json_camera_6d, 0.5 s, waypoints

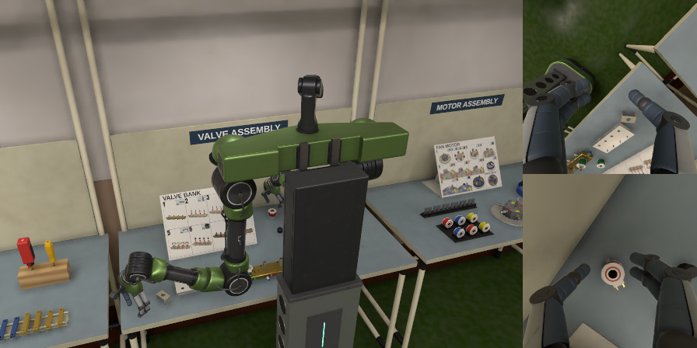R 67 150 2278, 12 72 69, 87 26 -42, 56, tips 0 -37 146, 12 36 147, -12 36 147. L -441 467 1505, 0 88 48, -79 -29 54, 54, tips 0 36 145, 12 -36 146, -12 -35 147. Base. Camera 2111, 0 -88 -48
{"right": {"position": [0.067, 0.150, 2.278], "rotation": [0.479, -0.645, 0.595, 0.870, 0.259, -0.419], "gripper": 0.056, "thumb": [0.000, -0.037, 0.146], "index": [0.012, 0.036, 0.147], "middle": [-0.012, 0.036, 0.147]}, "left": {"position": [-0.441, 0.467, 1.505], "rotation": [-0.614, 0.383, -0.690, -0.789, -0.293, 0.540], "gripper": 0.054, "thumb": [0.000, 0.036, 0.145], "index": [0.012, -0.036, 0.146], "middle": [-0.012, -0.035, 0.147]}, "base": [0.000, 0.000, 0.000]}

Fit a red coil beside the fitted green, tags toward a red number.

{"right": {"position": [0.054, 0.173, 2.268], "rotation": [0.481, -0.592, 0.647, 0.870, 0.230, -0.436], "gripper": 0.057, "thumb": [0.000, -0.037, 0.146], "index": [0.012, 0.036, 0.147], "middle": [-0.012, 0.036, 0.147]}, "left": {"position": [-0.441, 0.467, 1.505], "rotation": [-0.614, 0.383, -0.690, -0.789, -0.294, 0.539], "gripper": 0.054, "thumb": [0.000, 0.036, 0.145], "index": [0.012, -0.036, 0.146], "middle": [-0.012, -0.035, 0.147]}, "base": [0.000, 0.000, 0.000]}
